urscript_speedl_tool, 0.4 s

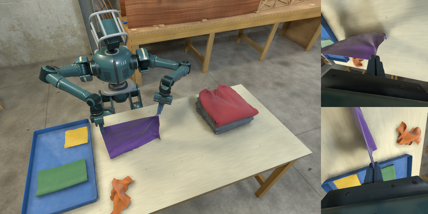R -346 912 728, 8 97 -22, 32 -24 -92, 2. L -8 887 860, -25 91 -33, 97 24 -6, 2. Base. Camera 1938, 0 70 71, 100 0 0

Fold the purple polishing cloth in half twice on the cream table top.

speedl(in_tool([-0.002, -0.101, 0.043, 0.04, -0.01, 0.00]), a=5) # right
rq_move(255) # right
speedl(in_tool([0.099, -0.018, 0.038, 0.02, 0.03, 0.07]), a=5) # left
rq_move(255) # left
set_base([0.000, 0.000, 0.000])
